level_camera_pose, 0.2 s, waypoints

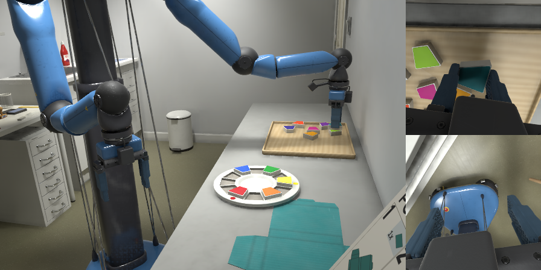R -210 386 767, 0 100 0, -83 0 -55, 94. L 453 396 1212, 0 100 0, -43 0 -90, 40. Camera 474, -2 32 95, 100 6 0
R447597442500600500417500445094 L613599553500600500457500410040

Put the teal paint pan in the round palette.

R447596442 L610599551500600500448500414034
